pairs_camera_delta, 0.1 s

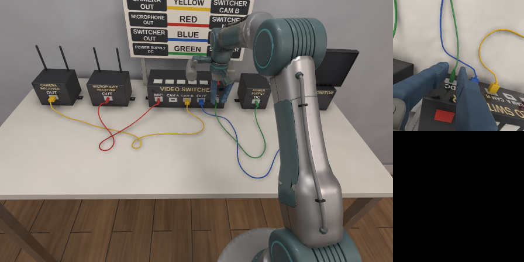R 76 -127 964, -6 72 69, -100 -1 -7, 22. Base. Camera 637, 5 -73 -68

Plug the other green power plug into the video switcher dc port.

position x=+0 y=-1 z=-4 rotation rx=-0.2 ry=+0.0 rz=+0.0 | base forward=+0 left=+0 turn_left=+0.0
